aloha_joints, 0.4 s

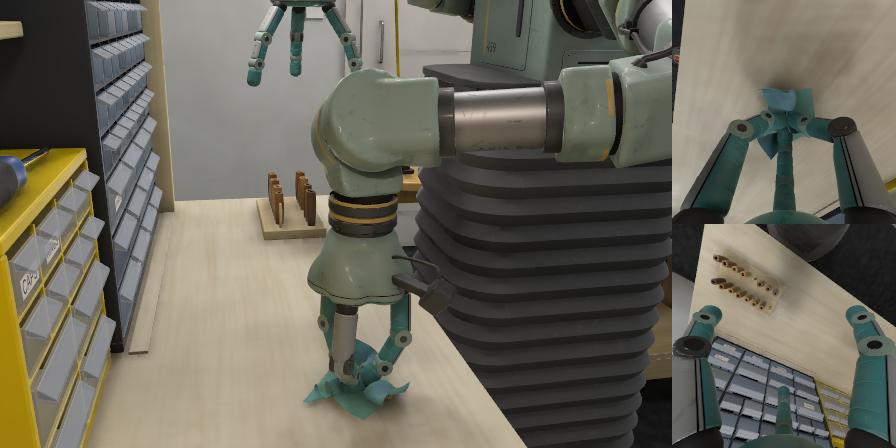R joints 99 0 -79 87 -127 127 133, 445 83 258, 0 0 -100, 0 100 0, 142, tips 0 -82 147, 71 41 147, -71 41 147. L joints 53 68 -61 93 -135 101 50, 447 475 15, 0 0 -100, 50 87 0, 2, tips 0 14 144, 6 0 144, -6 -2 144. Torso joints 381. Camera 566 962 341, -18 -93 -33, -98 19 2
[0.917, 1.192, -1.065, 1.617, -2.358, 1.770, 0.876, 0.01, 0.000, 0.014, 0.144, 0.006, 0.000, 0.144, -0.006, -0.002, 0.144, 1.727, 0.008, -1.379, 1.510, -2.210, 2.212, 2.318, 1.00, 0.000, -0.082, 0.147, 0.071, 0.041, 0.147, -0.071, 0.041, 0.147, 0.381]

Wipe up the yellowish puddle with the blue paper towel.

[1.146, 1.018, -1.138, 1.387, -2.432, 1.939, 0.735, 0.23, 0.000, -0.011, 0.127, -0.027, 0.016, 0.111, 0.027, 0.016, 0.111, 1.727, 0.008, -1.378, 1.513, -2.210, 2.213, 2.320, 1.00, 0.000, -0.082, 0.147, 0.071, 0.041, 0.147, -0.071, 0.041, 0.147, 0.381]
